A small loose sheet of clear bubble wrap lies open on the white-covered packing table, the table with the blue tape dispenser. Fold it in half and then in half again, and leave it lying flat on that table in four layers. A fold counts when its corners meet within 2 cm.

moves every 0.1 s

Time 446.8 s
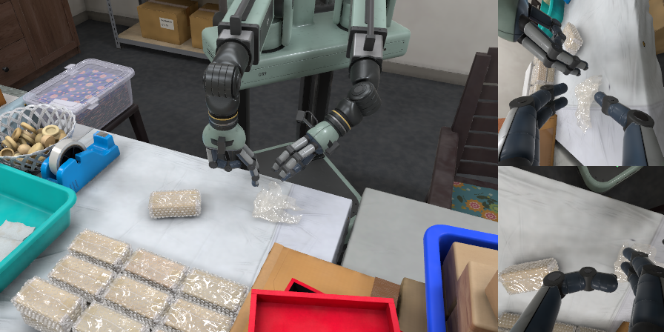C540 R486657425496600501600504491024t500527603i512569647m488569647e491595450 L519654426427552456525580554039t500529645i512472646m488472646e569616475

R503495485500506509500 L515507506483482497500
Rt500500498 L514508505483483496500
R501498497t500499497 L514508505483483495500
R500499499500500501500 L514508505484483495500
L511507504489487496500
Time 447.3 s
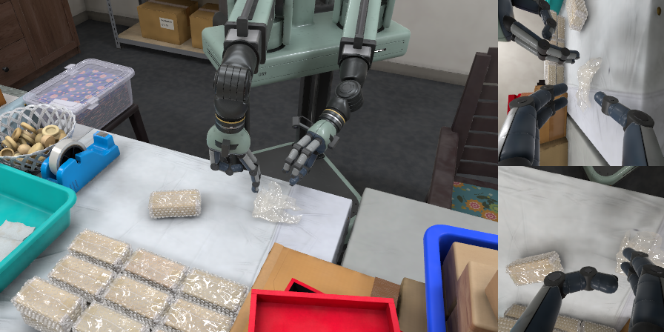C540 R486656422490599502599510487025t500527601i512569647m488569647e495594446 L525657427443542429518590539039t500529645i512472646m488472646e566622491

R501499500
Rt500500501
hold
hold
Rt500500498
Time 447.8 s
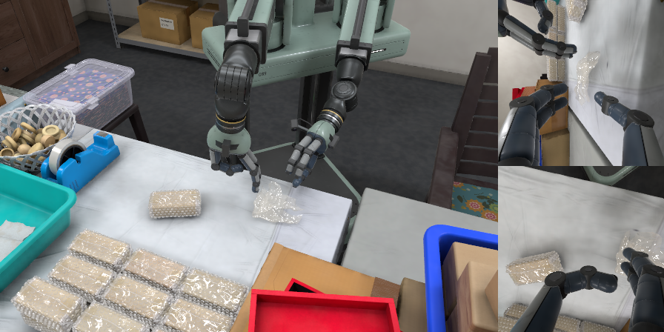C540 R486656422490599502599510487025t500527602i512569647m488569647e496594446 L526658427447541425517591538039t500529645i512472646m488472646e565624495

L500496498503499502500
L499490493509497505500
L498485488515495508500
L497483484518493510500
Rt500500501 L495486479519492510500
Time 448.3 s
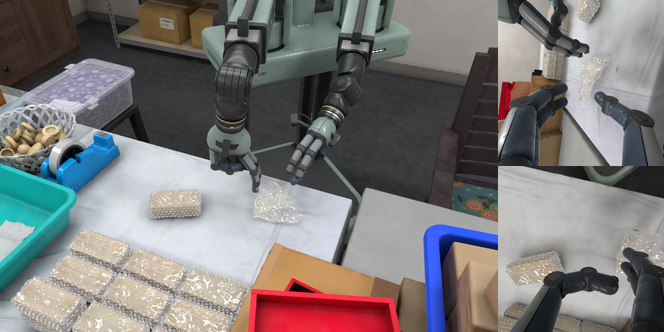C540 R486656422490599502599510487025t500527600i512569647m488569647e496594446 L525654424447547430508585552039t500529645i512472646m488472646e564619491

Rt500500502 L492492473520491510500
Rt500501503 L490497468520490510500
Rt500501502 L488499466520489510500
R499500496t500500499 L488501467518489509500
R497502490500501500500 L489503471515491507500
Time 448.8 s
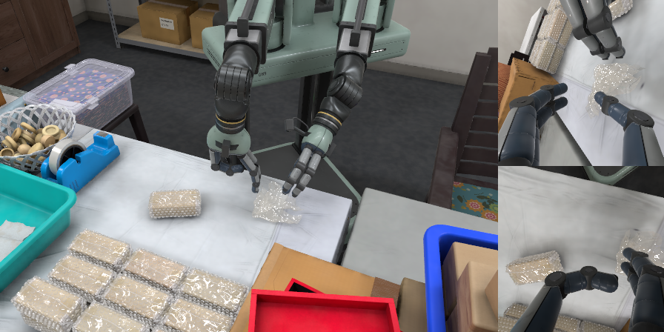C540 R486656422490599502599510487024t500527602i512569647m488569647e496594446 L521654411449558437489568572039t500529645i512472646m488472646e559613475

R496504483 L492507477511493505500
R495505480500502500500 L494510484
R497507481t500500501 L497511490
R499509486 L498511495
R502511492 L500509498
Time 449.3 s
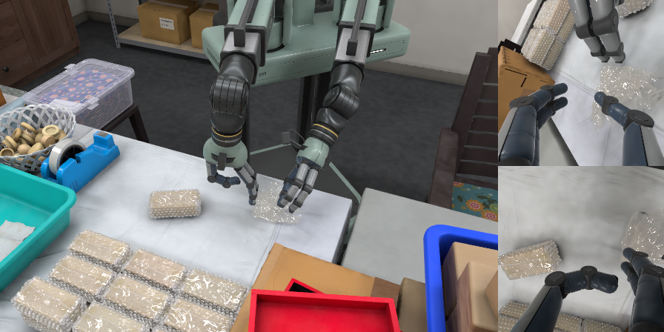C540 R484659415490599502598510485025t500527602i512569647m488569647e494596439 L519658406450562439483562576039t500529645i512472646m488472646e556615467

R504512495t500499498 L500508499
R505510497 L500508500
Rt500499498 L500508500
R502503500 L500508500
L501508500
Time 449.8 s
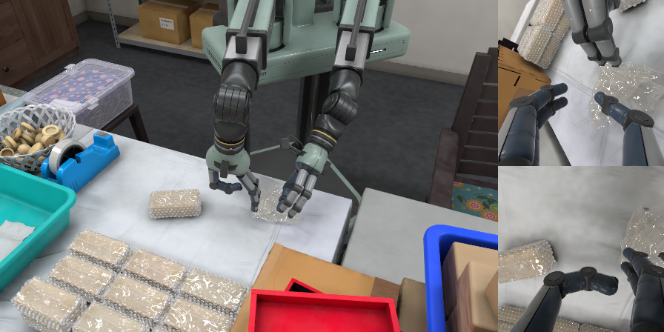C540 R486662414490599502598510485026t500526599i512569647m488569647e495599437 L518661406450561439483563576039t500529645i512472646m488472646e556618466

Rt500500501 L501508500
Rt500501501 L501508500
Rt500501501 L501508500
L500508500
L500507500
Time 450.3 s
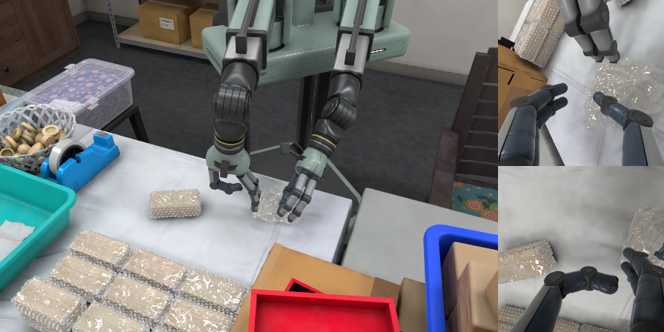C540 R486662414490599502598510485025t500527601i512569647m488569647e495600438 L519664406450561439483562576037t500526645i512472646m488472646e556620466

hold
Rt500500501 Lt500505501
Rt500500502 Lt500506502
Rt500500501 Lt500507502
Rt500499498 Lt500508502
Lt500509502
R500502500500501501500 Lt500510502
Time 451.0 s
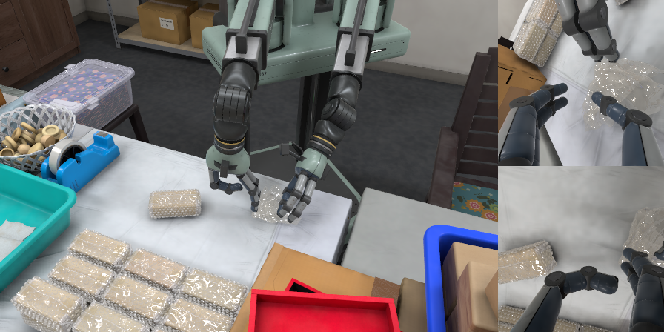C540 R486662414490599502598510485026t500526600i512569647m488569647e495600438 L518665406450561439483562576035t500525644i512472646m488472646e556621466

R500505500
R499508500499501501500 Lt500511502
R499509500t500501501 Lt500512503
R499509500 Lt500512503
R500509500 Lt500512503
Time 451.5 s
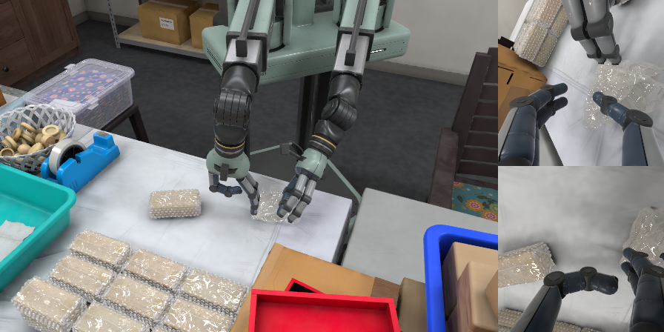C540 R485665414489599501598511484025t500527600i512569647m488569646e495602438 L519665406450561439483562576037t500526645i512472646m488472646e556621466

R500509500 L500504500t500513502
R500508500 Lt500513502
R500508500
R500509500t500500501 Lt500514502
Rt500500502
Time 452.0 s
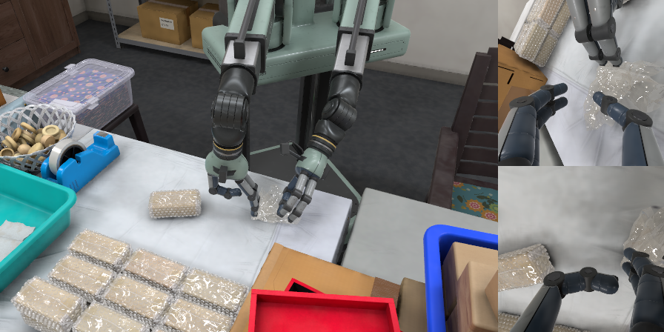C540 R485667414491600500598509484026t500527601i512570646m488571646e494603438 L519664406450561439483563576037t500527645i512472646m488472646e556621466

Lt500515502
hold
Lt500516502
Rt500500499
Lt500516502
R501507500502500504500 Lt500517502
hold
R501505500
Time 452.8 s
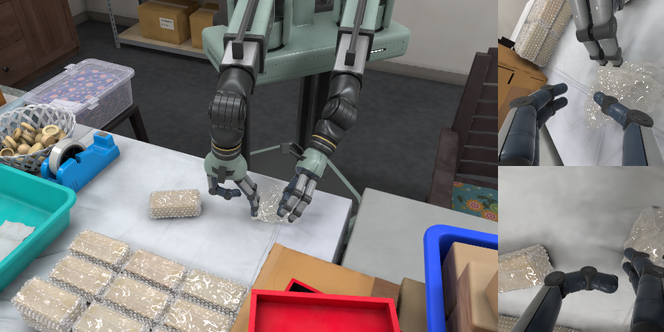C540 R485667414493600500598507484026t500527602i512570646m488571646e493603439 L519664406450561438483563576038t500528645i512472646m488472646e556621466

R501502500 Lt500517502
R501499499
R501496499t500500499
R501494500 Lt500517502
R501492500
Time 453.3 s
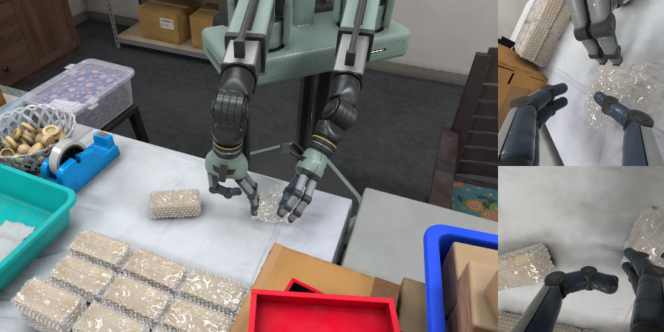C540 R485665414491600501598509484026t500527601i512570646m488570646e494602438 L519664405450561439483562576038t500528645i512472646m488472646e556621466

R499489502
R496483506500499501500
R493478509500498501500
R491474512500497501500t500500501
R492478511t500500502
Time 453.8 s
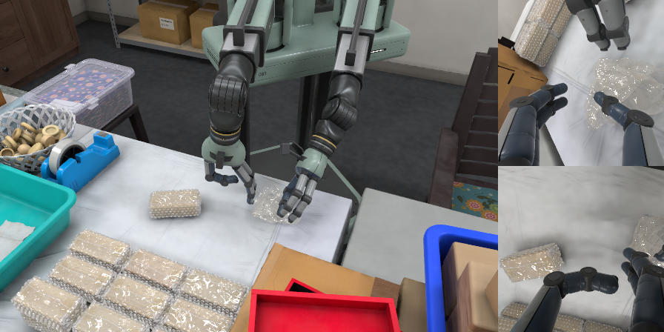C540 R483658417489599501598511486025t500527601i512569646m488569646e493597441 L519664405450561439483562576039t500528645i512472646m488472646e556621466

hold
R498493503501499500500t500500499
hold
hold
Rt500500501
hold
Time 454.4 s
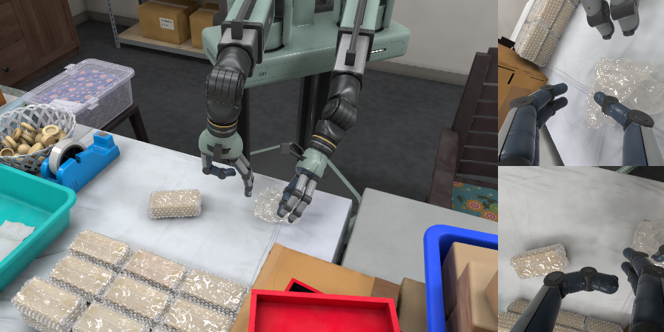C540 R482655419489599501599511487025t500527602i512569647m488569646e492594442 L519664405450561439483562576039t500528645i512472646m488472646e556621466

hold
R500500499t500500501
Lt500516501
Rt500499498
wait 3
Lt500515502
